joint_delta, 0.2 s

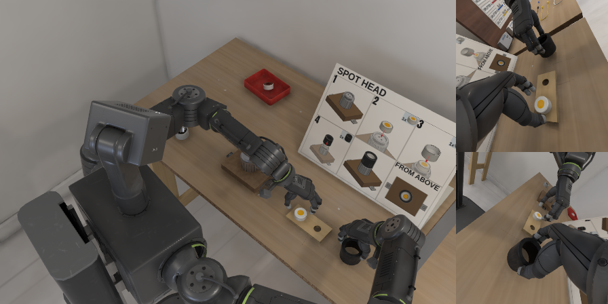R joints 97 67 -105 95 127 -65 -73, 474 -274 52, 0 0 -100, 0 100 0, 49, tips 13 8 105, 19 70 105, 6 69 105, -8 36 47, -18 35 43. L joints 80 17 -87 107 56 -65 44, 458 -99 52, 0 0 -100, -64 76 0, 50, tips 12 -8 105, 20 -70 106, 5 -71 106, -9 -34 55, -18 -33 50. Torso joints 649. Base. Camera -114 -587 1156, 37 53 -76, 78 -62 -5

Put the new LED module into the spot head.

R500500500500500500500485t500523496i500490499m500488497r500499500l500500500 L488498492490486512497500t500500500i500500500m500500500l500500499 B500500500
